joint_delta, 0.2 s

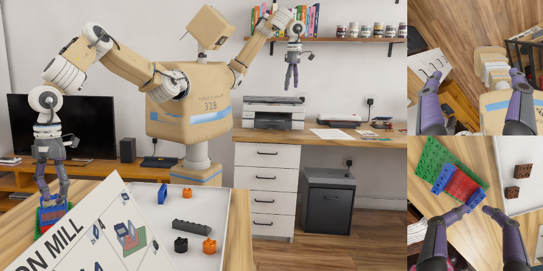R joints 29 127 -79 79 -43 38 65, 46 -756 95, 6 -7 -100, 100 1 6, 26, tips 0 -21 146, 0 21 147. L joints 156 20 -121 96 -84 57 -117, 343 222 306, 0 0 -100, 0 -100 0, 126, tips 0 75 146, 0 -74 147. Torso joints 430. Base. Camera 731 -1225 437, -48 84 -24, 87 50 1

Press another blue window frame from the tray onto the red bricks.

R469496499491525521419500t500500500i500500499 B500500500
